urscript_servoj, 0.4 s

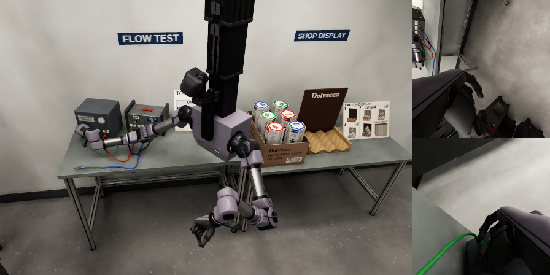R joints 35 43 42 -36 -60 54, 453 -845 58, -29 -58 -76, 38 -80 47, 1, tips 14 34 108, 22 55 110, 5 45 62, -12 44 55, -28 41 50. L joints 30 46 122 76 -105 -99, 516 360 167, 74 7 -67, 38 78 50, 13, tips 15 -27 108, 23 -66 110, 5 -43 74, -11 -40 66, -27 -38 59. Torso joints 362. Base. Camera 986 832 1191, -59 -56 -59, -71 71 3
servoj([0.6180, 0.7582, 0.7291, -0.6254, -1.0501, 0.9398]) # right
rq_move(252) # right
set_thumb([0.014, 0.034, 0.108]) # right
set_index([0.022, 0.055, 0.110]) # right
set_middle([0.005, 0.045, 0.062]) # right
set_ring([-0.012, 0.044, 0.055]) # right
set_little([-0.028, 0.041, 0.050]) # right
servoj([0.5196, 0.8018, 2.1349, 1.3347, -1.8357, -1.7237]) # left
rq_move(221) # left
set_thumb([0.015, -0.027, 0.108]) # left
set_index([0.023, -0.066, 0.110]) # left
set_middle([0.005, -0.043, 0.074]) # left
set_ring([-0.011, -0.040, 0.066]) # left
set_little([-0.027, -0.038, 0.059]) # left
set_torso([0.362])
set_base([0.000, 0.000, 0.0000])

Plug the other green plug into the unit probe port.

servoj([0.5847, 0.7863, 0.7476, -0.5930, -1.0491, 0.9366]) # right
rq_move(255) # right
set_thumb([0.021, 0.063, 0.088]) # right
set_index([0.020, 0.027, 0.085]) # right
set_middle([0.005, 0.046, 0.062]) # right
set_little([-0.028, 0.040, 0.051]) # right
servoj([0.5106, 0.8062, 2.1445, 1.3379, -1.8295, -1.7166]) # left
set_index([0.023, -0.067, 0.110]) # left
set_ring([-0.012, -0.040, 0.066]) # left
set_little([-0.027, -0.038, 0.060]) # left
set_base([0.000, 0.000, 0.0004])
